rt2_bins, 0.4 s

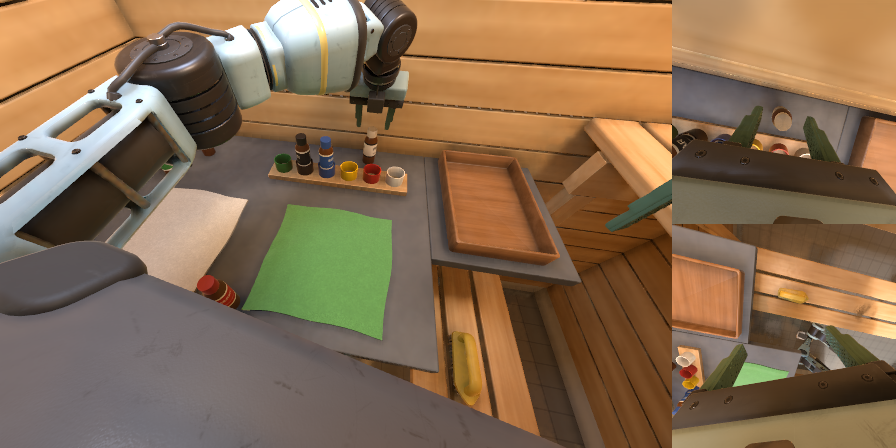R 400 -255 1022, 0 0 -100, -82 -57 0, 110. L 731 118 916, 34 6 -94, 17 -99 0, 58. Base. Head 20 54. Camera 208 25 1218, 55 20 -81, 34 -94 0

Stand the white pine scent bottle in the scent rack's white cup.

0 128 128 128 128 128 128 0 128 128 124 128 128 128 120 128 128 128 128 128
